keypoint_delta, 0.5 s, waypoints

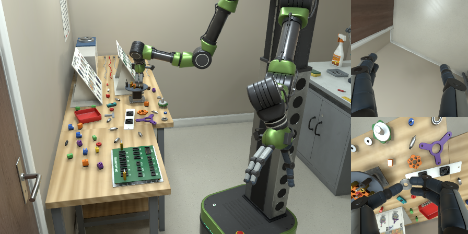R -195 699 1853, -1 100 -5, -6 -5 -100, 13, tips 0 -21 129, 12 9 130, -12 8 130. L 264 554 763, -15 88 -46, 87 33 35, 126, tips 0 75 145, 12 -74 147, -12 -74 147. Base. Camera 1654, 0 43 90, 100 -1 0

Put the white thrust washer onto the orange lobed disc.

R466478636493499486517500517t500503499i500498499m500499499 L500500500500500501500500501 B500500500
